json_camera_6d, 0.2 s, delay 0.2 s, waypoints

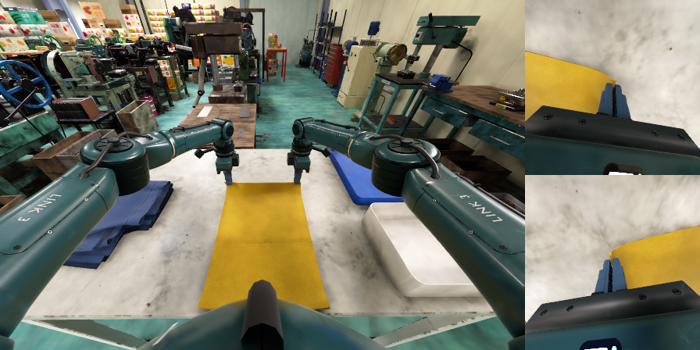R 133 20 677, 0 81 59, 0 59 -81, 3. L -128 24 672, 0 81 59, 0 -59 81, 4. Base. Head 0 40. Camera 504, 0 -77 -64
{"right": {"position": [0.133, 0.020, 0.677], "rotation": [1.000, -0.002, 0.001, 0.002, 0.592, -0.806], "gripper": 0.003}, "left": {"position": [-0.128, 0.024, 0.672], "rotation": [-1.000, 0.003, 0.000, -0.001, -0.593, 0.805], "gripper": 0.004}, "base": [0.000, 0.000, 0.000], "head": [-0.001, 0.697]}

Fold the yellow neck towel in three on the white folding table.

{"right": {"position": [0.133, 0.009, 0.632], "rotation": [1.000, 0.000, 0.001, 0.000, 0.607, -0.795], "gripper": 0.005}, "left": {"position": [-0.129, 0.013, 0.628], "rotation": [-1.000, 0.002, 0.003, 0.001, -0.598, 0.802], "gripper": 0.006}, "base": [0.000, 0.000, 0.000], "head": [0.001, 0.697]}
